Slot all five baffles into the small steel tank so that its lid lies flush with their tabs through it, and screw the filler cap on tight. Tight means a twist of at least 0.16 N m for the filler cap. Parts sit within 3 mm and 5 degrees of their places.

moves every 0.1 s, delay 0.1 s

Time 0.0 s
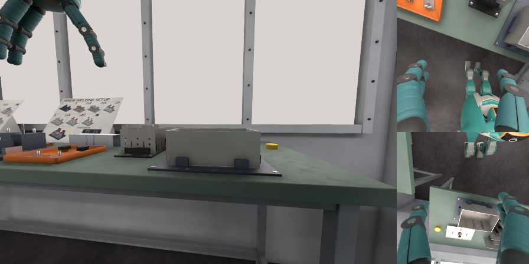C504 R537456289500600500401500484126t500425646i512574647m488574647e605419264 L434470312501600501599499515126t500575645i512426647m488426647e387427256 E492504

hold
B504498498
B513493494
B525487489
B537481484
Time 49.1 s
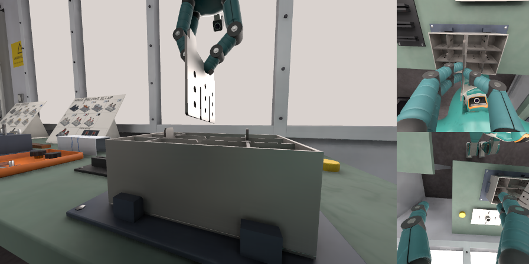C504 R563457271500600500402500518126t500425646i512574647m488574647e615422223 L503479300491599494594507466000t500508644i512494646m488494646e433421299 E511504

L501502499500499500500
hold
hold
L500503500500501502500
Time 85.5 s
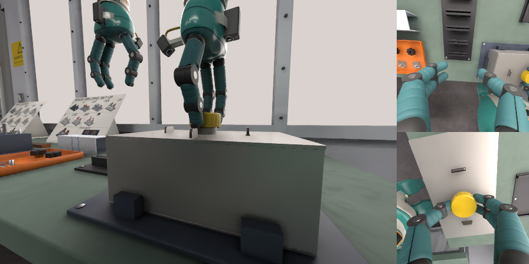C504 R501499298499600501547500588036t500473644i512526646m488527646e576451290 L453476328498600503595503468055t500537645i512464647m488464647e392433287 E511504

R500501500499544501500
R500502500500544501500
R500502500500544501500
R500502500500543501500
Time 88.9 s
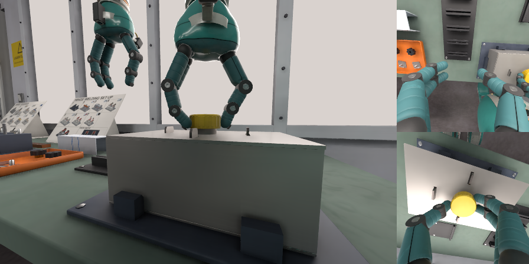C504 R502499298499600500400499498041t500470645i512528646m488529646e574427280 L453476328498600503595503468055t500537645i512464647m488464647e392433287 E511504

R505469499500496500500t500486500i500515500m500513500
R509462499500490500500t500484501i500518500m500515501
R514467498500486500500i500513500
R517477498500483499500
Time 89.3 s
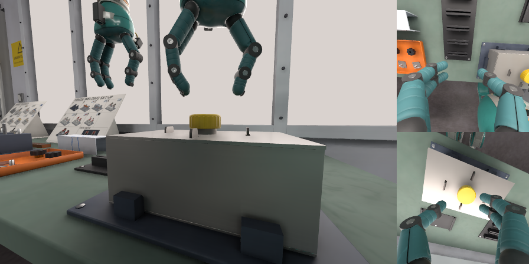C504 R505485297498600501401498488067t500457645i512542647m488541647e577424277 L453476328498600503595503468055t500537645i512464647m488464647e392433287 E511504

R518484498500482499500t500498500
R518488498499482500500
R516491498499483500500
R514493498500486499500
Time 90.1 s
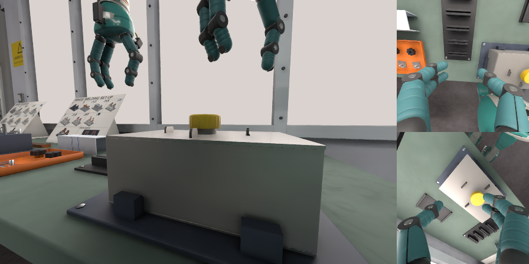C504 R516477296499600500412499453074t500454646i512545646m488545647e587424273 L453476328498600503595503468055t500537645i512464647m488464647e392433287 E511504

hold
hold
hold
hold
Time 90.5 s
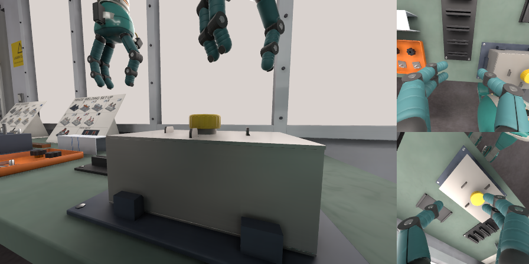C504 R516477296499600500412499453074t500454646i512545646m488545647e587424273 L453476328498600503595503468055t500537645i512464647m488464647e392433287 E511504

hold
hold
hold
hold
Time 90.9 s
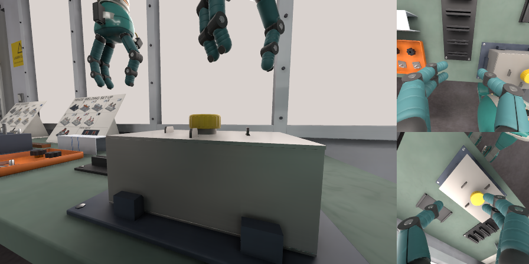C504 R516477296499600500412499453074t500454646i512545646m488545647e587424273 L453476328498600503595503468055t500537645i512464647m488464647e392433287 E511504

done
